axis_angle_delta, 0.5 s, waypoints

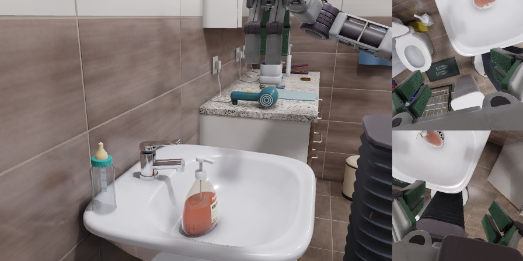R 508 -5 1174, 0 0 -100, 0 -100 0, 112. L 441 409 1181, 0 0 -100, 0 -100 0, 112. Camera 365 999 1246, 30 -90 -30, -95 -32 0

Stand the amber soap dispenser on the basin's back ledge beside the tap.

right position: 0.6 2.4 -2.6; rotation: 0.02 -0.96 -0.28 6.6; gripper: 7.0
left position: 0.0 0.0 0.0
